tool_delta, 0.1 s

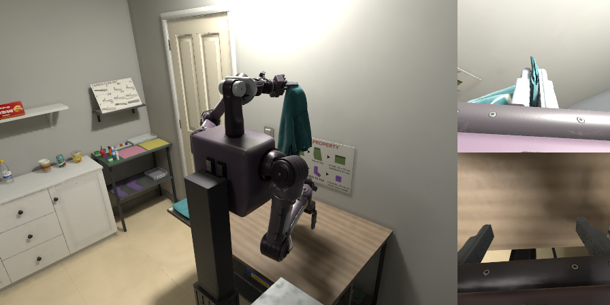R 287 869 1180, 0 100 0, 70 0 -71, 110. L 303 282 1466, 94 9 34, 28 -76 -58, 9. Base. Camera 1100, -3 39 92, 100 7 0

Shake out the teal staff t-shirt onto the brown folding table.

R500497500500500500500 L503497498500500500497 B500500500
